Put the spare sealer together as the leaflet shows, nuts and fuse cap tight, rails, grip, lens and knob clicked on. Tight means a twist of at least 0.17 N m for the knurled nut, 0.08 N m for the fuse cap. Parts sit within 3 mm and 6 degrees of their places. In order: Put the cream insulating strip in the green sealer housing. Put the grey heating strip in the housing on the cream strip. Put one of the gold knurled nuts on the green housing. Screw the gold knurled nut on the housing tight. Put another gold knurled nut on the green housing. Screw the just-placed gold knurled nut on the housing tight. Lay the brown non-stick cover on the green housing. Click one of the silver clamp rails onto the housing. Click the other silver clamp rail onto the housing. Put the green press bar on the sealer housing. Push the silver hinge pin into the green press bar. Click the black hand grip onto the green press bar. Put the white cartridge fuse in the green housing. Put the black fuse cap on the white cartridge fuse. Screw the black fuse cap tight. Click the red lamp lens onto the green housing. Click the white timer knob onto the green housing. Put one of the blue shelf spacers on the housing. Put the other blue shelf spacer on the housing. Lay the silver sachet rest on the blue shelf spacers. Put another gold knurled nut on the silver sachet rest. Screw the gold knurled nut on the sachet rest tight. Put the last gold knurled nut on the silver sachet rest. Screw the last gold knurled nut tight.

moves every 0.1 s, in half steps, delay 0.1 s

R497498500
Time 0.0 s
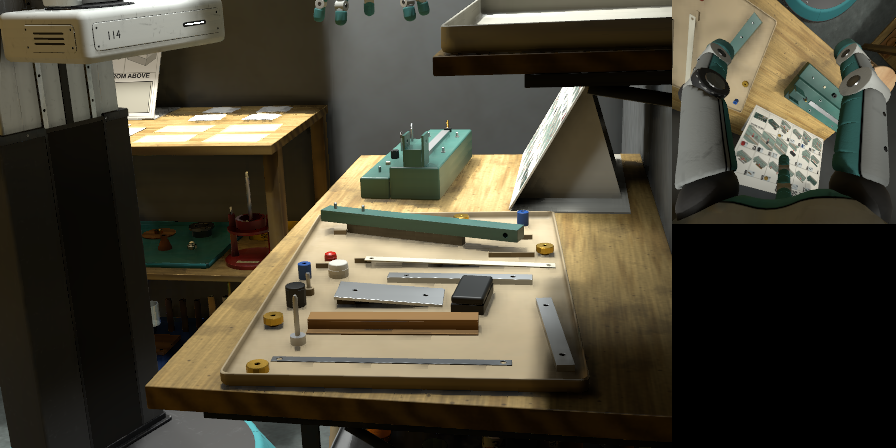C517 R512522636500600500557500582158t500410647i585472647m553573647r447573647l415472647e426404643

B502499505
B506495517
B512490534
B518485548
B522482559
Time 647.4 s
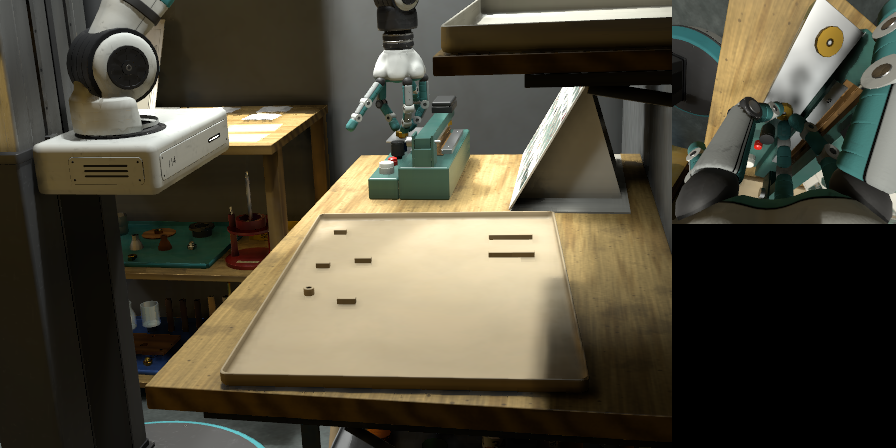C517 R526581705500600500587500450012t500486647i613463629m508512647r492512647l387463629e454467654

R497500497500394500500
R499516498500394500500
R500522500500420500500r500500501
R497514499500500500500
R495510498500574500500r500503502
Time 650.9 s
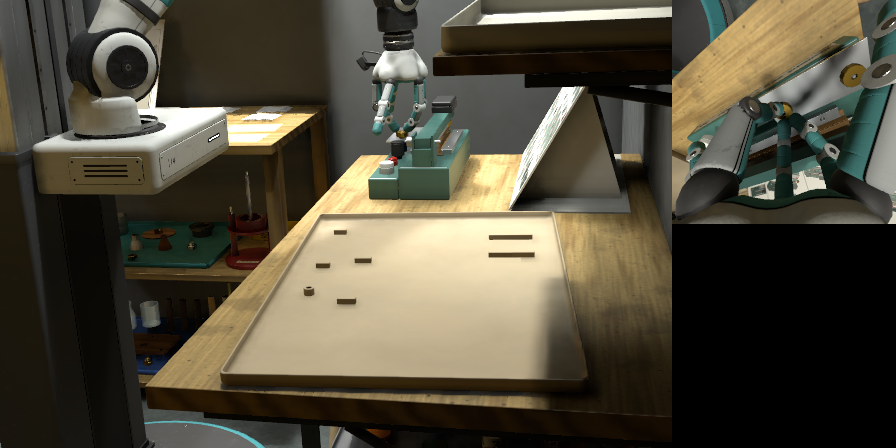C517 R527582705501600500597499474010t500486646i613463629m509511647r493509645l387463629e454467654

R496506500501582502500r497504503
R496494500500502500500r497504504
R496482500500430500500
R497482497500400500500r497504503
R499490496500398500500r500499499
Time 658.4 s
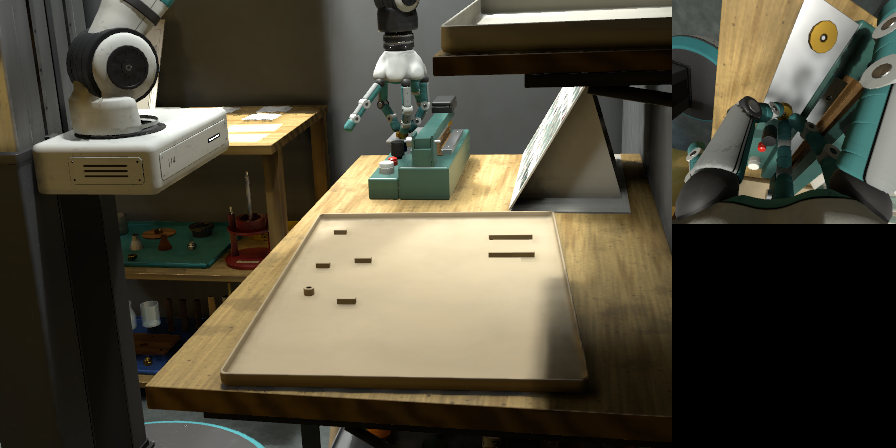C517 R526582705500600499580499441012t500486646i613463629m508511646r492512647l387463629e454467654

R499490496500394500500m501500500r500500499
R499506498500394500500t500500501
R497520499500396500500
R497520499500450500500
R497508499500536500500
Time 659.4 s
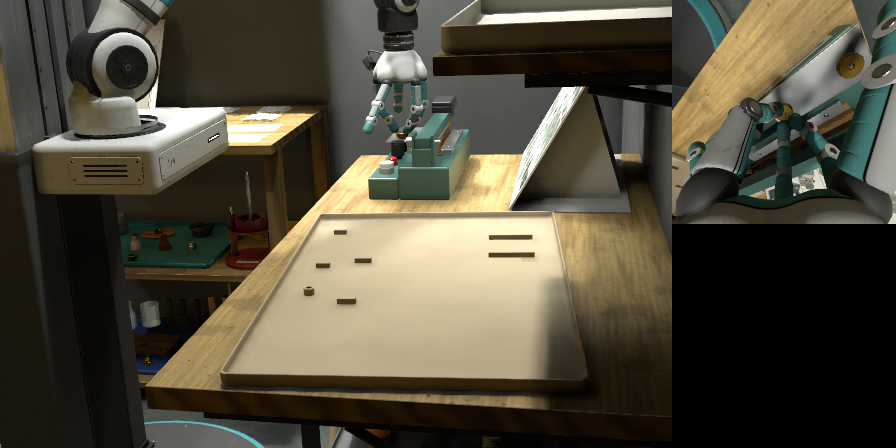C517 R526582705500600500591500459011t500486647i613463629m508510646r492511646l387463629e455468654

R497496499500520500500m500502501r500501501
R497484497500440500500
R497480497500402500500
R497486499500396500500m500500499r500499500
R497496499500422500500t500501500m500499500
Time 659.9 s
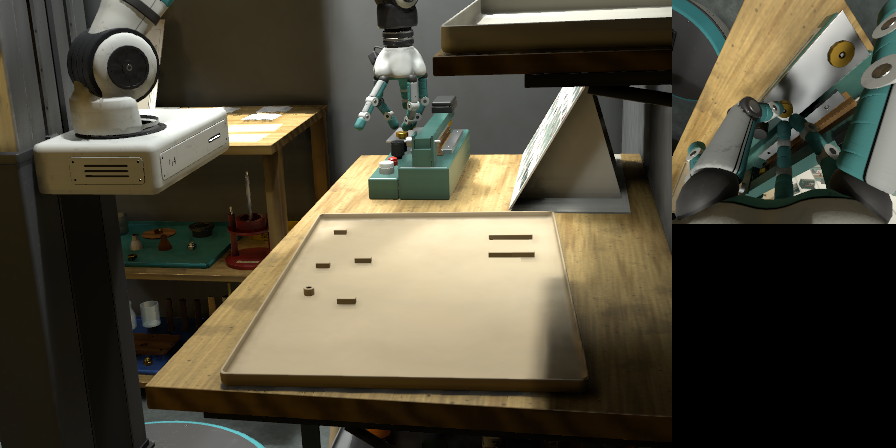C517 R526580705500600500596500472013t500485647i613463629m508512647r491512647l387463629e454467654

R497498499500466500500
R499498498500492500500
hold
hold
R497506499500474500500
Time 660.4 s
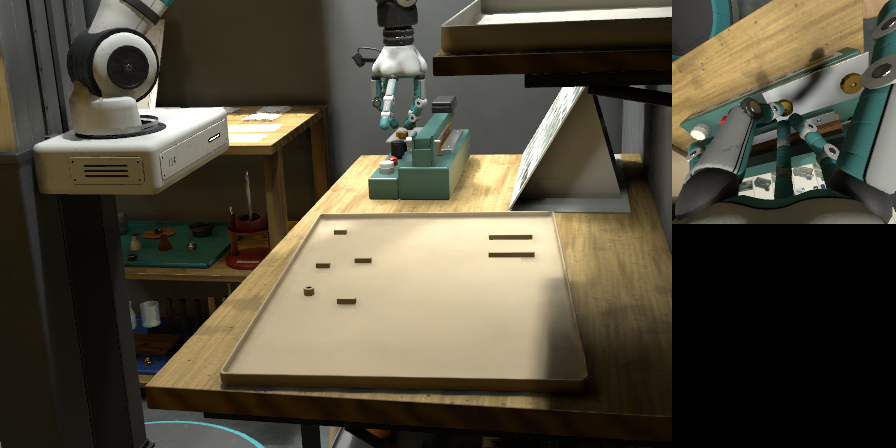C517 R526580705500600500600500498012t500486647i613463629m508511647r491511647l387463629e454467654

R497518499500432500500
R497522499500440500500
R497514499500514500500
R494512496500578500500
R495510498500604500500m502502502
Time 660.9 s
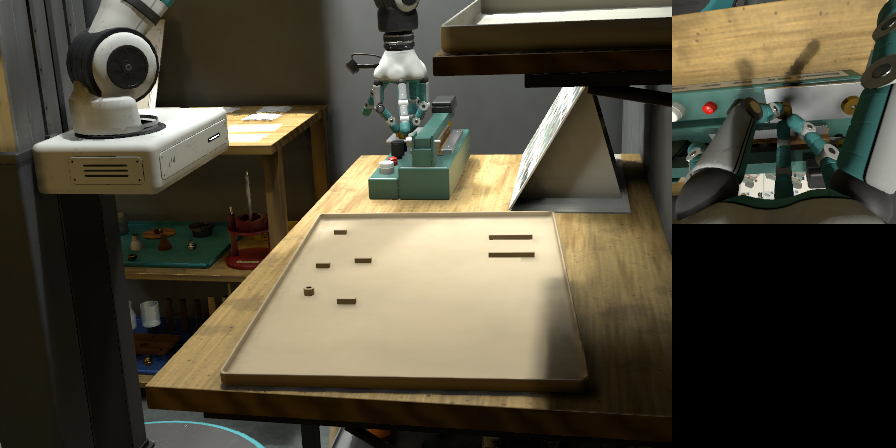C517 R527582705501600500599499513010t500486647i613463629m507510645r491511647l387463629e454467654

R495510498501608502500t500499500
R495510498501608502500m502503502
R495510498501606502500m503504502
R495500498499546503500m503505503
R495488498499460503500m503506503
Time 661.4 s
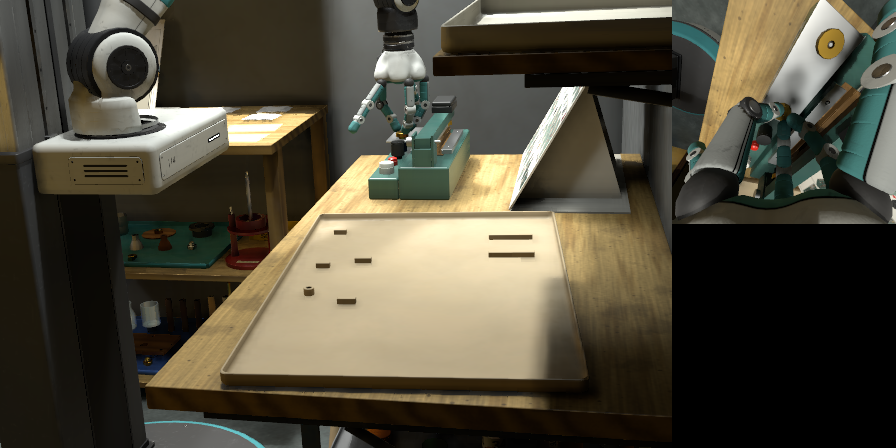C517 R527582705501600500573500431010t500486646i613463629m507509645r492512647l387463629e454467654

R497482497500408500500r500499499
R497486497500396500500m501502501
R497498499500394500500m499499499
R498514501500394500500m498498499r500501500
R497522499500414500500
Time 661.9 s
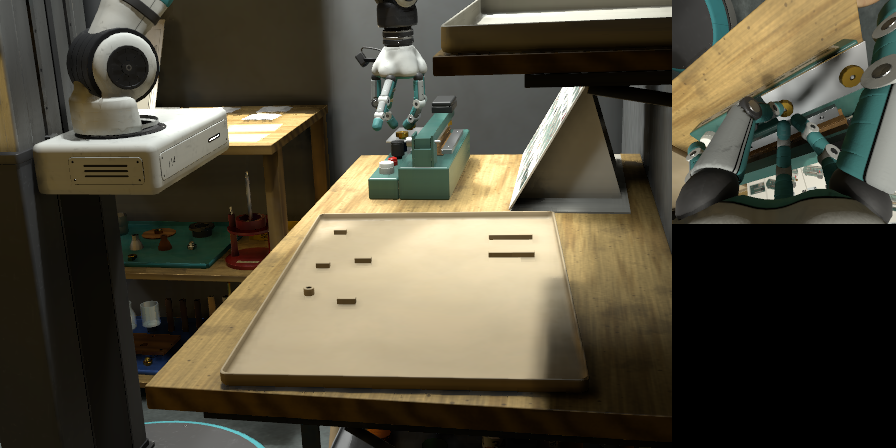C517 R526581705500600500600500506013t500486647i613463629m510513647r492511646l387463629e454467654

R497516499500492500500
R497510497500568500500m500499500r500502502
R497510497500602500500r499502502
R497508499501608502500r499503503
R496510500501608502500t500501500m499499499r498503503
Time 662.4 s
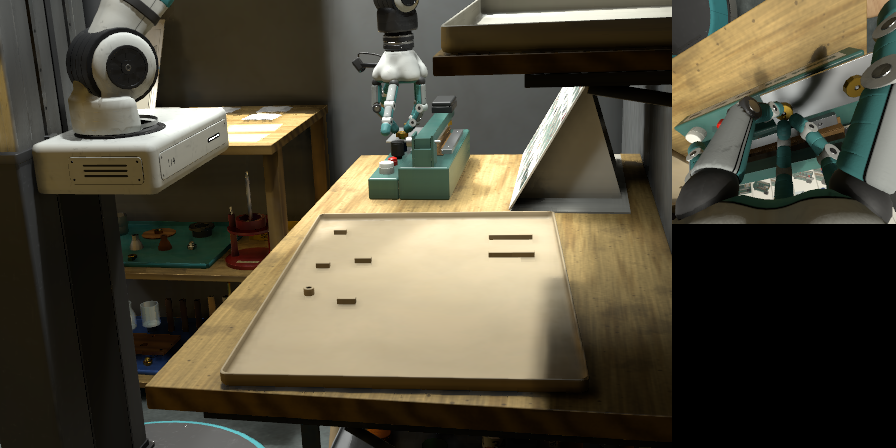C517 R527582705501600500598499478011t500486646i613463629m509512647r493509645l387463629e455468654

R496510500500610500500r498504503
R496502500500562500500
R497490499500474500500r497505504
R497482499500416500500
R497484499502398499500r498502502
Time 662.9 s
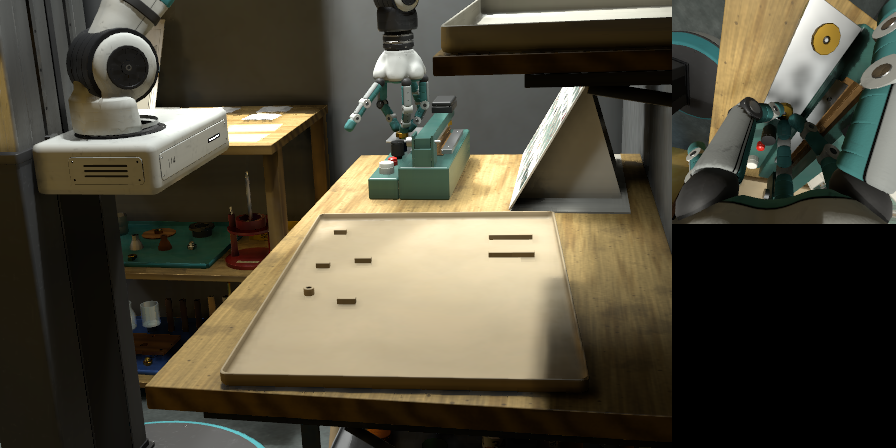C517 R526581705500600499584499446013t500486646i613463629m508511646r491513648l387463629e454467654

R497496497500394500500r501499499
R499512498500394500500r501498498
R500522500500404500500
R497516499500474500500r501499499
R497508497500556500500m501500501
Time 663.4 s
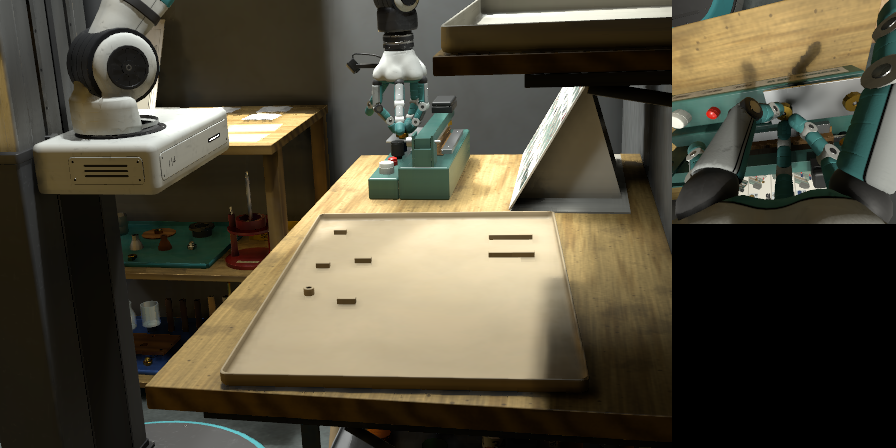C517 R526582705501600500595499531012t500487646i613463629m508511646r491512647l387463629e454467654

R497508497500598500500t500499501
R497508499500608500500r500499500
R497508499501610502500
R497508499501610502500m500501501r500498500
R497504499500576500500t500498501r500498499
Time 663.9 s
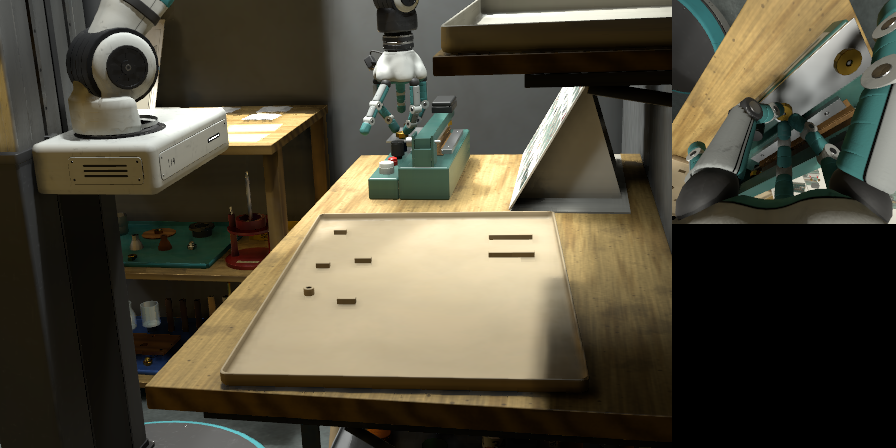C517 R527582705500600500589500454012t500487646i613463629m508511646r492512647l387463629e455467654

R497492499500492500500
R497482497500424500500r500498499
R497482497500400500500
R497492497500394500500t500501500r500501500
R497508499500394500500r500501500
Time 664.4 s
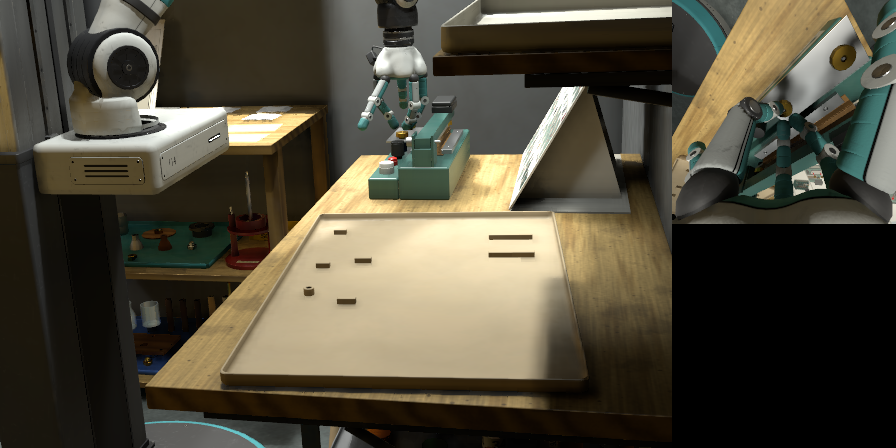C517 R526580705500600500595500468012t500485647i613463629m508511647r492511646l387463629e454467654

R498522501499398498500
R498520501499458498500m500500499
R497508497500544500500m501500500
R497508497501594502500
R497508499501606502500t500499500
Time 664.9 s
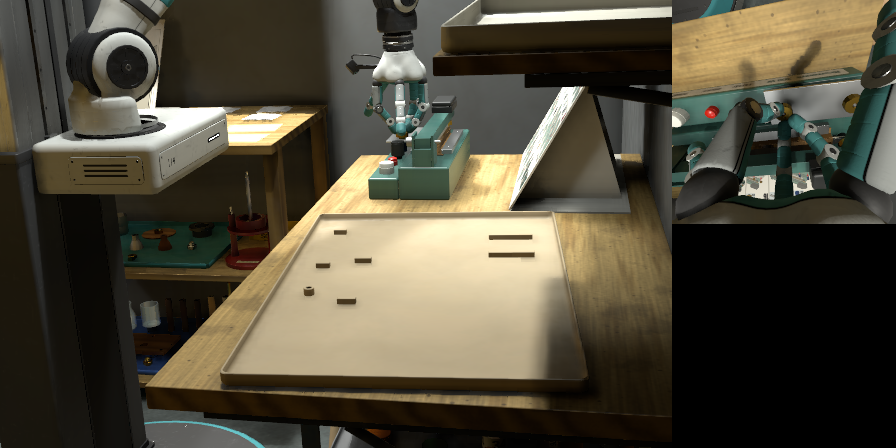C517 R526582705501600500599499515012t500487647i613463629m509511646r492512646l387463629e454467654

R499508498500608500500
R499508498500610500500t500497501m498502501r499499501
R497504499500588500500r498498501
R495494498500510500500m498502500
R495482498500436500500t500497501m499500500r495498501
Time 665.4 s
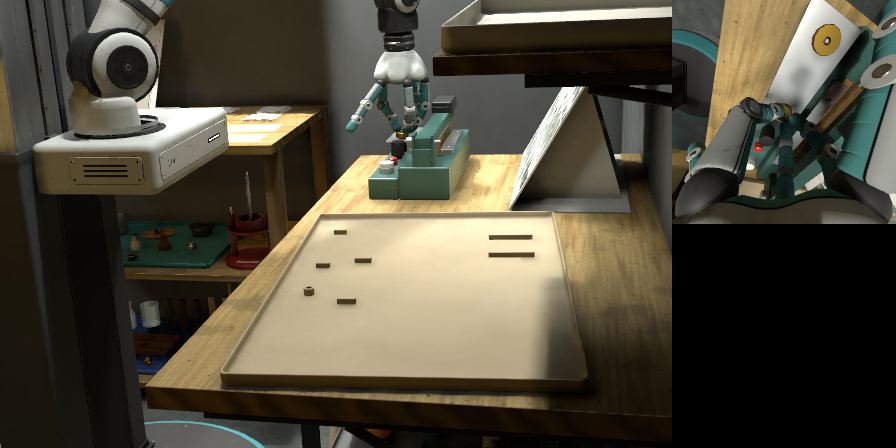C517 R527582705500600500571500429012t500487646i613463629m509511647r494512646l387463629e454467654

R497480499500402500500t500499501
R499488498500394500500r500500499
R497506499500394500500t500501500r501501500
R497520499500394500500
R497522499500442500500
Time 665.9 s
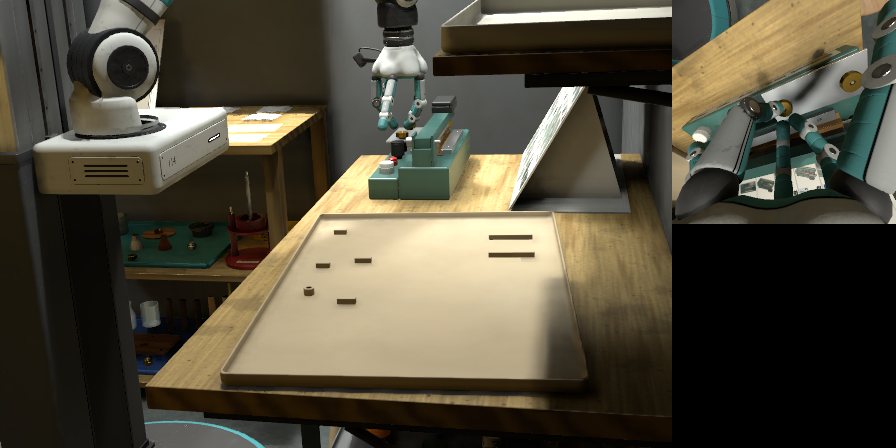C517 R526581705500600500600500504013t500485647i613463629m508511647r491511646l387463629e454467654

R497510499500528500500
R497508497500588500500
R497508497500606500500
R497508497501608502500t500501500m499503501
R497508499501608502500m498503500
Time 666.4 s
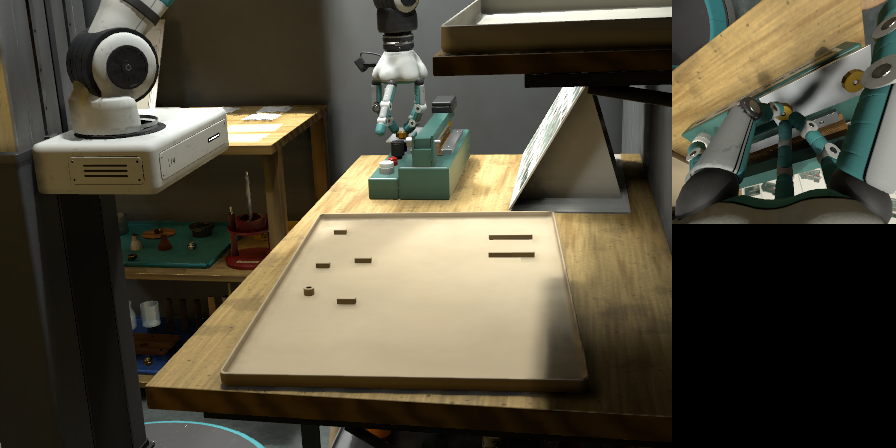C517 R527582705501600500598499480011t500486646i613463629m510509646r494512646l387463629e454467654

R497508497500600500500m497504500
R497496497498528501500t500498501r496498500
R496484500498446501500m499501500
R497480499500406500500
R497486497502396499500r501500500
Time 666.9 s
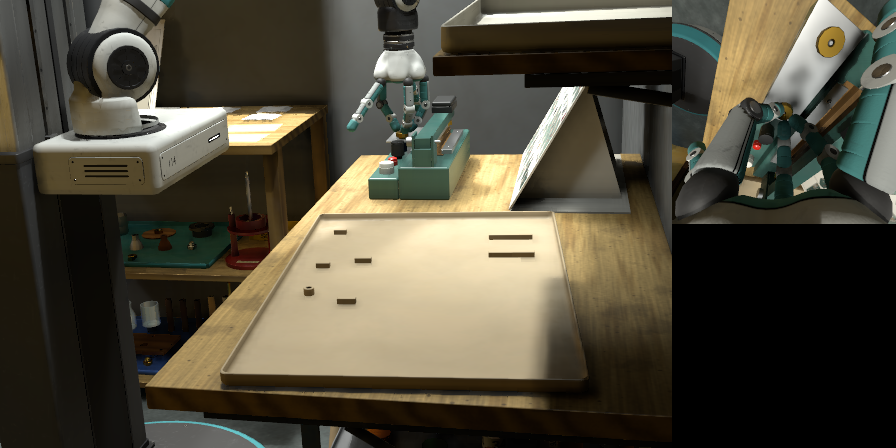C517 R526581705500600500588500452013t500486647i613463629m508512646r491511647l387463629e454467654

R499496496500418500500m500499500r501500500
R499498498500460500500
R498498501
hold
hold
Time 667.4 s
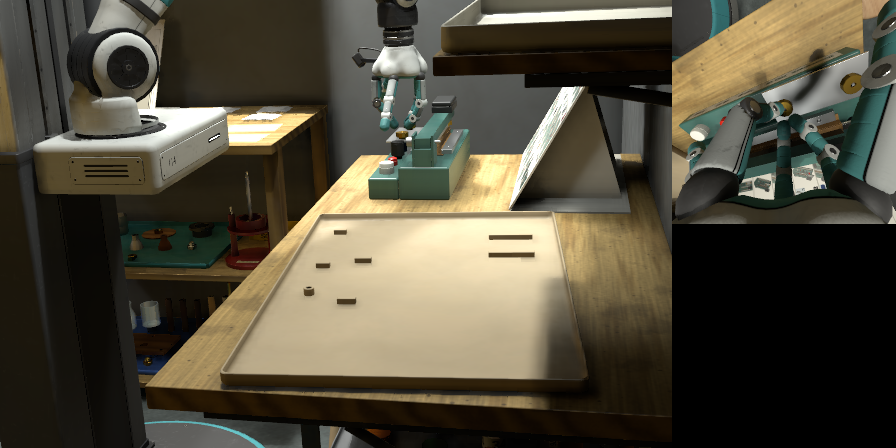C517 R526580705500600500600500497012t500486647i613463629m508511646r492511647l387463629e454467654

Rt500497500m502503500r498503500
Rt500493500m504505500r496506500
Rt500491500m506508500r495508500
hold
Rt500496500r497504500
hold
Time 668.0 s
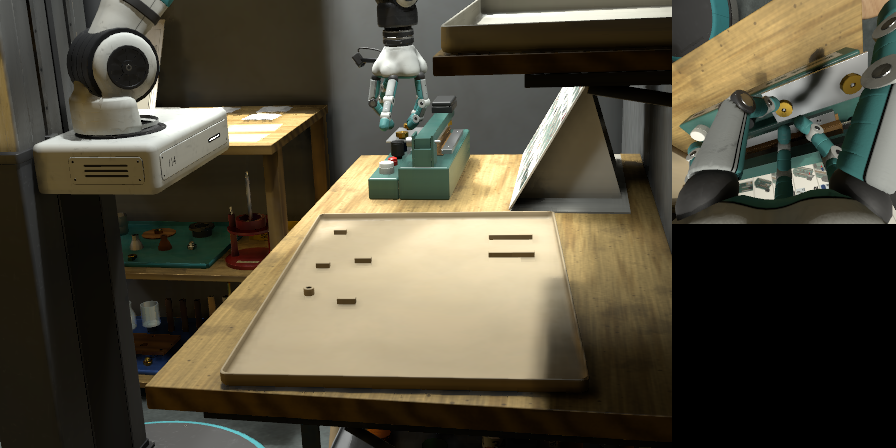C517 R526580705500600500600500497029t500477647i613463629m513518646r487518646l387463629e454467654

hold
hold
R497498499499492498500
R497498499499480498500
R497498499499472496500
R497498499499468496500
